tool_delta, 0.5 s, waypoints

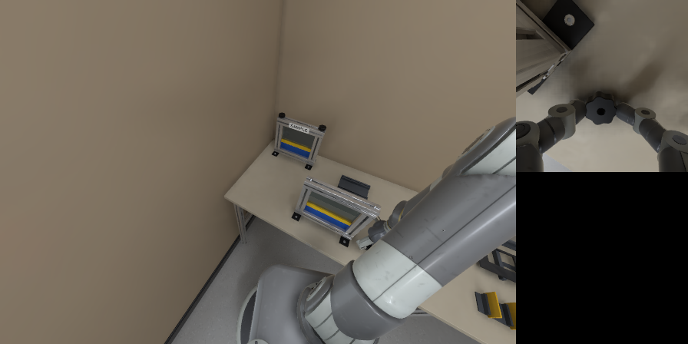R 496 795 257, 0 100 0, 98 0 18, 33, tips 0 -30 176, 30 123 159, 0 26 178, -30 121 160. Base. Camera 821, 0 76 65, 100 0 0

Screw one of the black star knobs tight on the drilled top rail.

R500500460500500500483t500525491i500485512m500466485r500488509 B500500500
